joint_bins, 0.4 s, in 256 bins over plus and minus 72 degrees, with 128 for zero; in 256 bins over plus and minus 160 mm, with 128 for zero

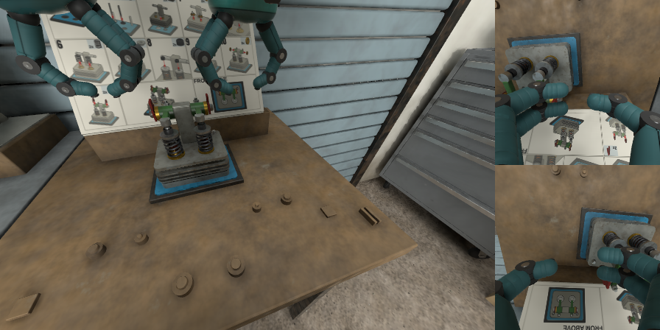R joints 80 45 -58 97 83 -96 -32, 468 -101 170, 3 5 -100, -16 99 4, 42, tips 0 -30 129, 12 29 131, -12 29 131. L joints 79 43 -55 96 81 -97 -30, 480 92 177, 7 -7 -100, 11 99 -6, 19, tips 0 19 129, 12 -17 130, -12 -17 130. Torso joints 485. Base. Head -17 40. Camera 190 -25 252, 73 -23 -64, -29 -96 0

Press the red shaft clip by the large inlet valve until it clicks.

118 146 130 152 131 127 117 95 128 128 128 128 128 128 128 128 128 130 117 126 112 121 135 133 36 128 125 129 128 129 129 128 129 129 128 128 128 128 128 128
